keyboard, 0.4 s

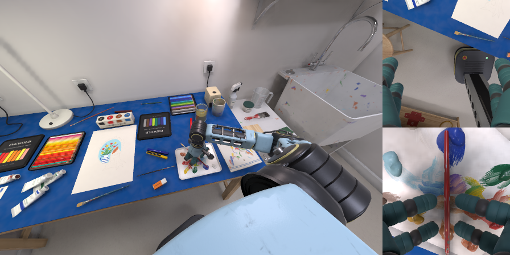R 29 611 322, 0 100 0, -69 0 -72, 17, tips 19 -16 109, 19 17 109, -19 17 109, -19 -17 109. L -503 209 78, 0 100 0, 83 0 56, 112, tips 19 66 131, 19 -66 131, -19 -66 131, -19 66 131. Base. Head -34 49. Camera 613, 0 75 66, 100 0 0

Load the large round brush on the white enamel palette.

R> f3
